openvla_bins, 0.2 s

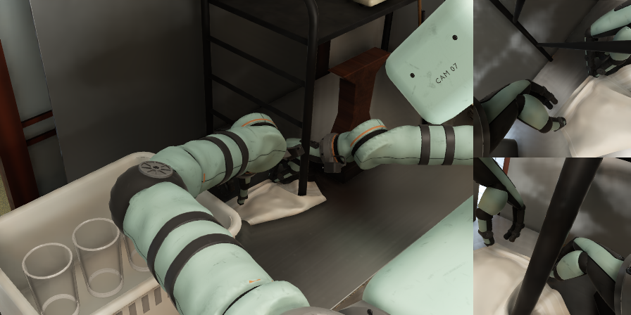R 73 36 1206, -55 72 43, -60 -70 39, 0, tips 13 36 104, 15 43 106, 5 38 54. L -4 65 1141, 4 79 61, 55 49 -67, 28, tips 13 -19 104, 18 -60 105, 3 -59 105. Camera 1604, -1 -81 -59

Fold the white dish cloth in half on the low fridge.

128 128 128 128 128 128 0 128 128 128 128 128 128 128 128 128 128 132 131 128 128 128 86 128 128 128 128 128 128 128 128 128
